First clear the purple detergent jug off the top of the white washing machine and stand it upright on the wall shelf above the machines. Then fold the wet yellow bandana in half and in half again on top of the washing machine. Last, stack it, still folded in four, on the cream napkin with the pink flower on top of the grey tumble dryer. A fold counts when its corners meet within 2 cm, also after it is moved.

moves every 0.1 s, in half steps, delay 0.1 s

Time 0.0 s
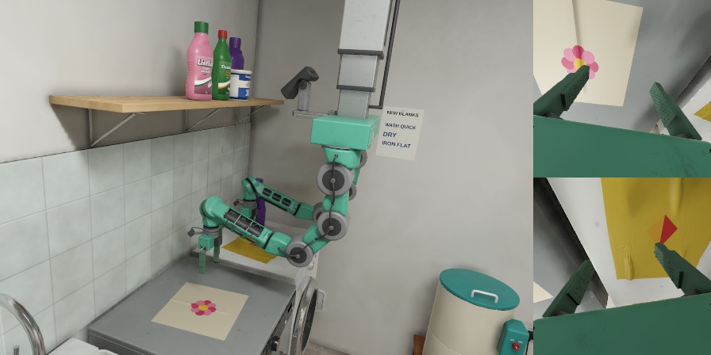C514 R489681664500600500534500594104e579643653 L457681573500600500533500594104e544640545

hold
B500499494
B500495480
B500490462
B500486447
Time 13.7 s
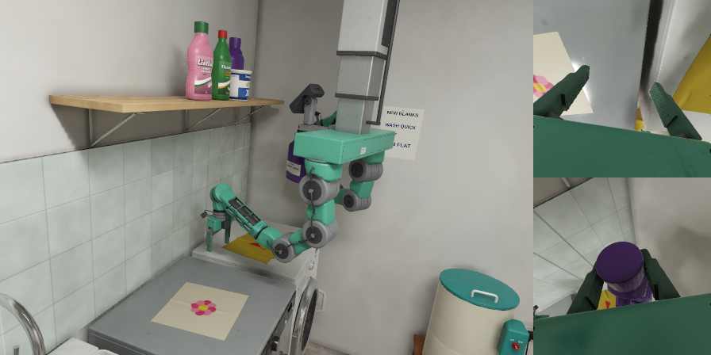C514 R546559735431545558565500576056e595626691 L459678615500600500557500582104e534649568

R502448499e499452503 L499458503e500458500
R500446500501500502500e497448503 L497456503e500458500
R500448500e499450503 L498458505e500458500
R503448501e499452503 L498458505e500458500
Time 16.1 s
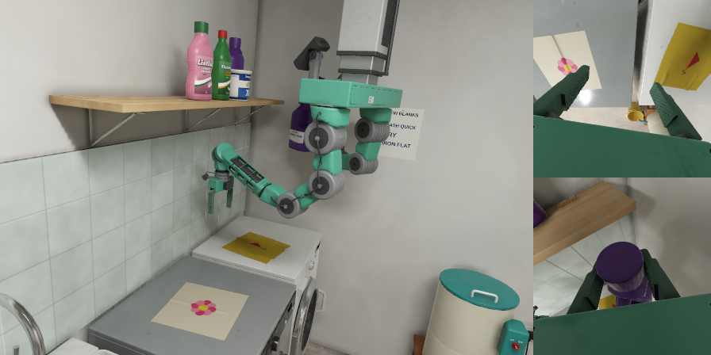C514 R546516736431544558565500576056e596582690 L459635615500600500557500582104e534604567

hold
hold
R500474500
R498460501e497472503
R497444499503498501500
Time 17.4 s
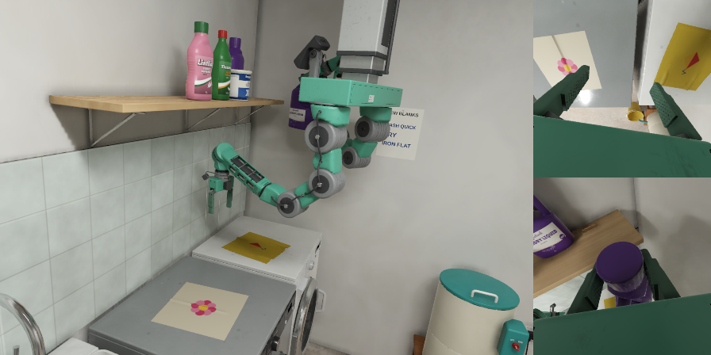C514 R543485736428544553560500580056e592551698 L459635615500600500557500582104e534603567

R495378498503496503500
R493378499503496503500e512392483 Le500502500
R491380500503494503500
R476388506503494503500
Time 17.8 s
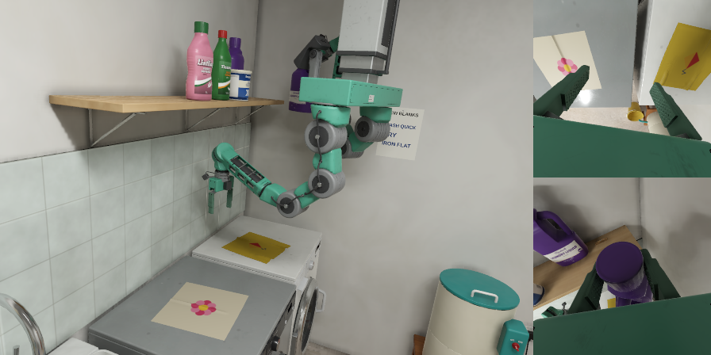C514 R541465737426545551557500582056e592528698 L459635615500600500557500582104e534603567

R458400514503496503500
R435428525
R417454531
R405478537
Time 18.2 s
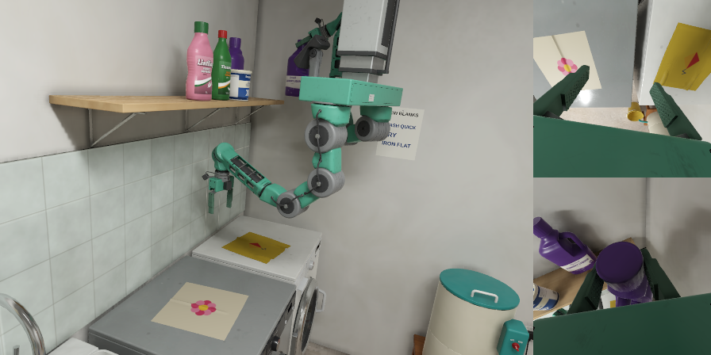C514 R532445740425545548554500584056e588510698 L459635615500600500557500582104e534603567

R405484537504498505500
R405488537
R406486536
R410484534
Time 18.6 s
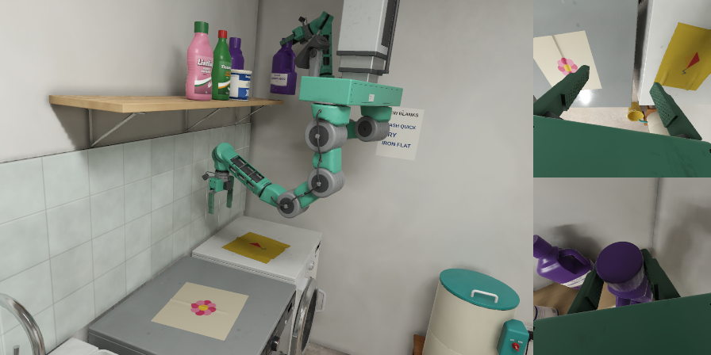C514 R511445748424545547553500585056e578507698 L459635615500600500557500582104e534603567

R417482531
R433492526
R449502519
R474512510
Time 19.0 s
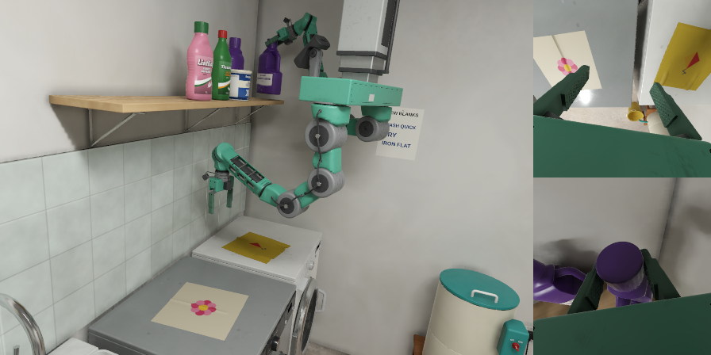C514 R493446756424544547553500585056e572503697 L459635615500600500557500582104e534603567

R495514502
R505510498
R505504498
hold
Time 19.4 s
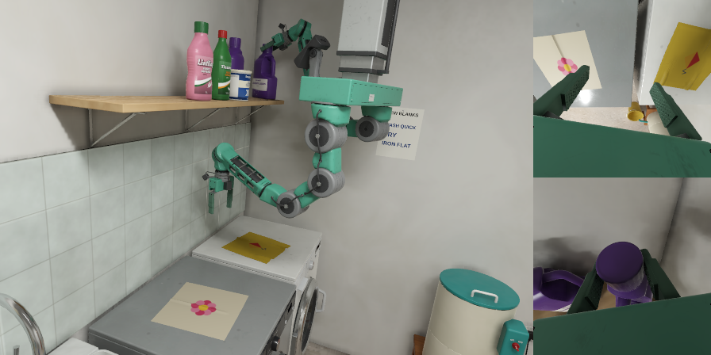C514 R489453758424544548553500585056e570509698 L460635615500600500557500582104e534603567

R502494499
hold
hold
R498504501500500500532
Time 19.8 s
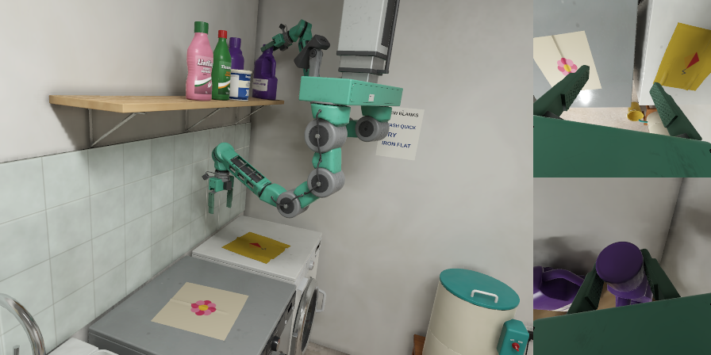C514 R489453757424543548553500585056e570510698 L459635616500600500557500582104e534603567

hold
hold
hold
hold
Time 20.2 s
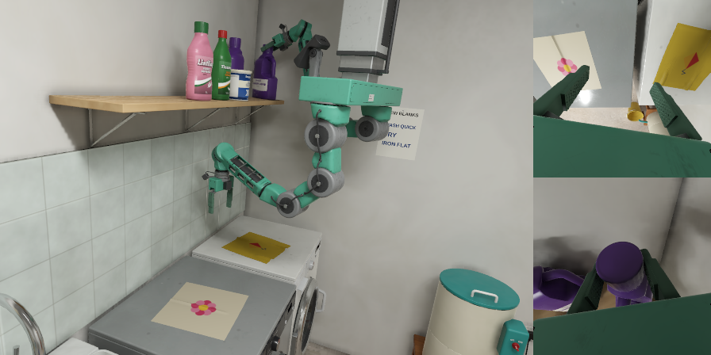C514 R489453757424543548553500585056e570510698 L459635616500600500557500582104e534603567

hold
hold
hold
hold
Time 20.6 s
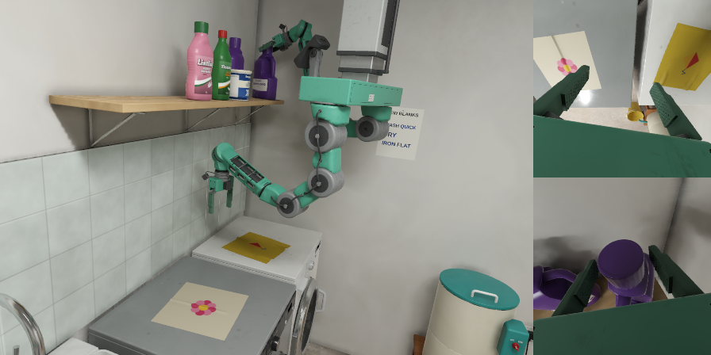C514 R489453757423543548553500585084e570510698 L459635616500600500557500582104e534603567

hold
R509500496
R528496483
R553494467
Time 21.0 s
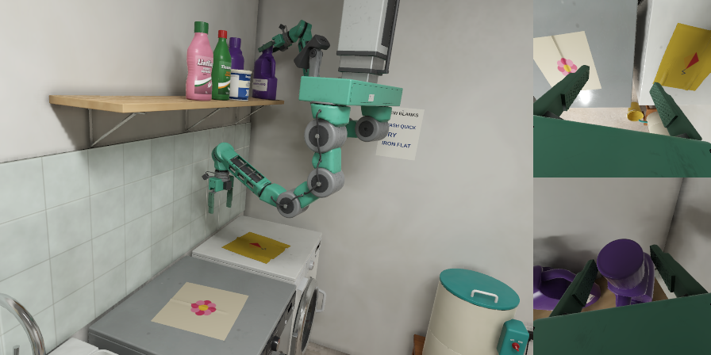C514 R489454757424543548553500585089e570511698 L459635616500600500557500582104e534603567

R576496455
R593510449e529534496
R603536451
R602568458497500497500
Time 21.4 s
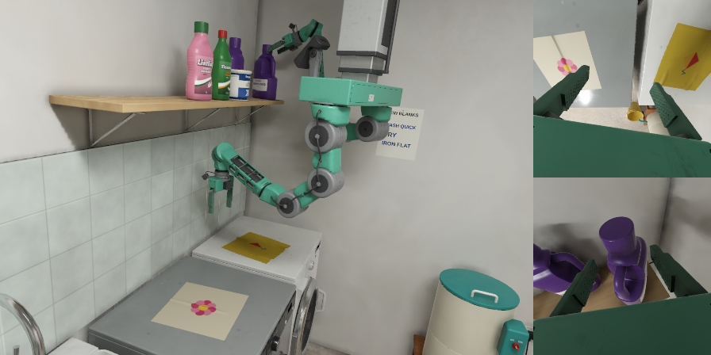C514 R502453750423543548553500585089e573517698 L459635616500600500557500582104e534604567

R600584464
R587602469497500493494
R574616473494500492500
R557626481492500488487
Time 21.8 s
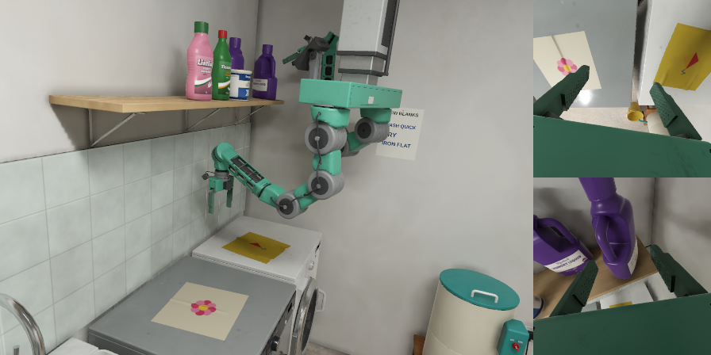C514 R524470740424544548553500585089e582535698 L459635616500600500557500582104e534604568

R538636487491500484500
R523640492489500481482
R514644496487500482500
R508644499487500482491e535580451 L504500505500504500460e500498500
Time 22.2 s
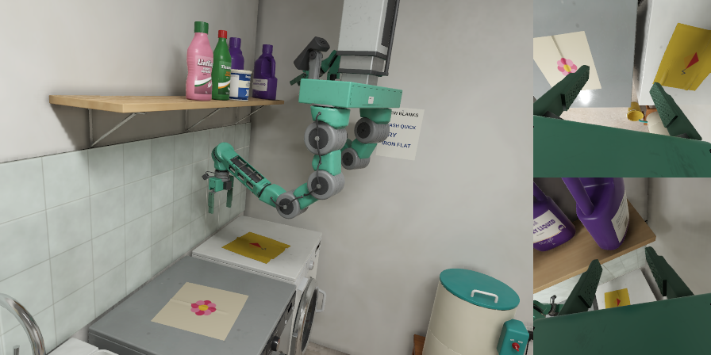C514 R533493737427551546553499585072e590556693 L459635616500600500557500582104e534604568

R506644499486500480500 L508500514501514502460e506494499
R506644495486500480488 L516502526501526502460
R507642497489500481500e538568448 L523502536503534501500
R507640497489498481488 L527502545503542501500
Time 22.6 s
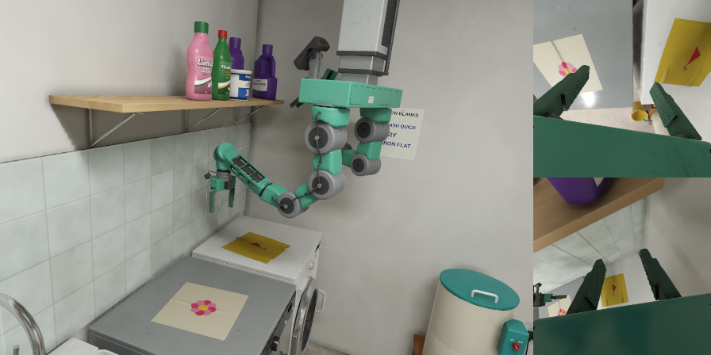C514 R535527736436566540553500585055e597573683 L461635618500600500565500576104e535603568

R507642497487498482500 L532502551503550501460
R505640496489496481490 L534504557503556503460
R500638491491490480500 L534504557503556503460
R494636483491478480494 L537504558503556501460
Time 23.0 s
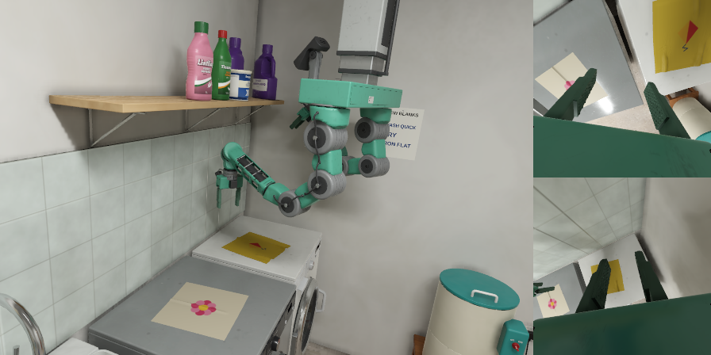C514 R536553736444575535552500585041e604587673 L467635627499600502584500554080e536603570

R485632476493464479500 L538502560504558500466
R478614470495452480500e516518477 L537502558504556500500
R474598466496444482500e507506486 L536504556504556500500
R474584466497442484500e502496495 L534502557504556500500e501496508
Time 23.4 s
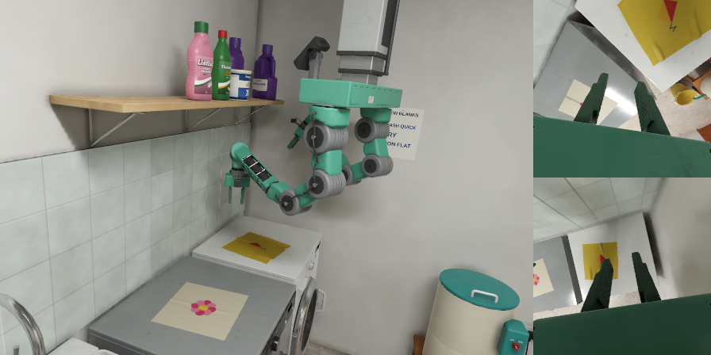C514 R534581731450584520535498594032e608595667 L474636640500600505599500515044e537603573

R474584466497440484500 L537504558504556500500e496500521
R475584465499440483500 L535502554504552498500
R475580470502440484500 L530502548502546499500
R476578471504440485500 L524502538502538499500
